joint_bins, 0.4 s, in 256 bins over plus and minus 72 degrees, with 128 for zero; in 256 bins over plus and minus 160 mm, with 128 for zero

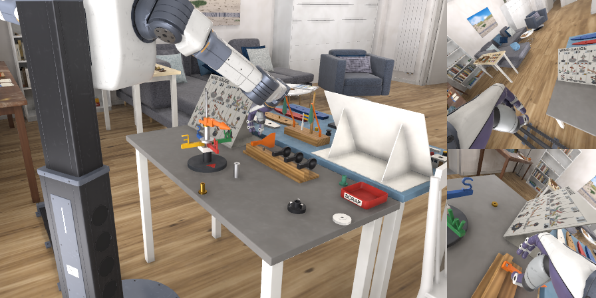R joints 47 29 -48 50 85 -59 -62, 645 -226 105, -3 2 -100, 49 87 1, 36, tips 15 21 124, 24 72 125, 7 72 125, -10 40 66, -21 39 60. L joints 49 102 -26 128 85 -75 57, 419 402 513, 5 -13 -99, -94 -35 0, 0, tips 15 -38 125, 16 -56 126, 6 -44 74, -10 -40 66, -22 -39 59. Torso joints 810. Base. Camera -752 -812 598, 82 44 -36, 47 -88 0

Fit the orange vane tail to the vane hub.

127 125 128 121 128 130 124 94 128 128 128 128 128 128 128 128 128 128 128 128 128 128 128 128 128 128 128 128 128 128 1 128 128 128 128 128 128 128 128 128 128 128 128 128 128 128 128 128 128 128
